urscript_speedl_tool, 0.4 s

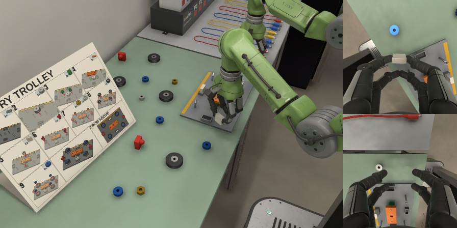R 302 702 1061, 0 100 0, 91 0 -41, 53, tips 18 -34 146, 18 35 146, -18 34 146, -18 -34 146. L 168 696 723, 0 100 -1, -60 1 80, 24, tips 18 18 146, 18 -22 146, -18 -6 142, -18 5 142. Base. Camera 785, 0 69 72, 100 0 0

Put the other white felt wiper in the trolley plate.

speedl(in_tool([0.000, 0.000, 0.000, 0.00, 0.00, 0.00]), a=5) # right
rq_move(147) # right
set_thumb([0.000, 0.000, 0.000]) # right
set_index([0.000, 0.000, 0.000]) # right
set_middle([0.000, 0.000, 0.000]) # right
set_ring([0.000, 0.000, 0.000]) # right
speedl(in_tool([-0.182, 0.077, 0.003, 0.01, 0.01, 1.77]), a=5) # left
rq_move(237) # left
set_thumb([0.000, 0.000, 0.000]) # left
set_index([0.000, 0.000, 0.000]) # left
set_middle([0.000, 0.000, 0.000]) # left
set_ring([0.000, 0.000, 0.000]) # left
set_base([0.000, 0.000, 0.000])
